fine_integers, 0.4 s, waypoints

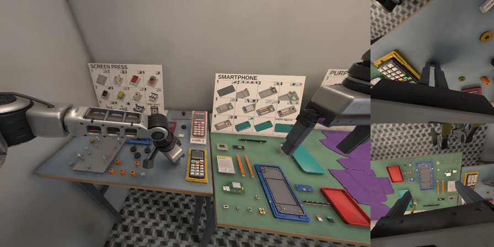R 289 -277 250, 0 0 -100, 0 100 0, 110. L 435 28 18, 16 -18 -97, 75 66 0, 12. Base. Camera 127 -3 439, 80 -3 -60, -3 -100 0
28898,-27706,24979,8,-31410,-10,11000,43541,2846,1789,11944,26588,-1530,1226,0,0,0

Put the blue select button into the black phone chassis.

28897,-27691,25003,7,-31410,-10,11000,43429,1634,4363,11192,27178,-1467,686,-1,-4,-1
